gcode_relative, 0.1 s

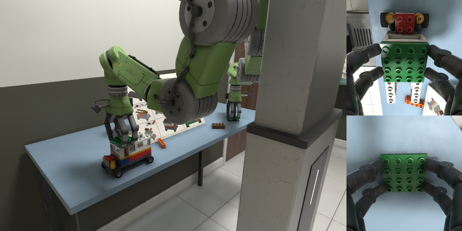R 362 -532 19, 0 -1 -100, -70 71 -1, 52, tips 18 -34 147, 18 34 147, -18 34 147, -18 -34 146. L 345 193 109, 0 0 -100, 100 0 0, 58, tips 18 37 146, 18 -37 146, -18 -37 146, -18 37 146. Base. Camera -265 538 413, 69 -66 -31, -69 -72 0

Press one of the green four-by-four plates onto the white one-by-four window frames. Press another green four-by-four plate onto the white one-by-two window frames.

T1 G91 G1 X0.0 Y0.0 Z0.0 A0.0 B0.0 C0.0 S52.0
T1 M100 (thumb) -0.4 -0.3 -1.0
T1 M100 (index) 0.0 -1.0 -0.3
T2 G91 G1 X0.0 Y0.1 Z0.9 A0.0 B0.0 C0.0 S42.3
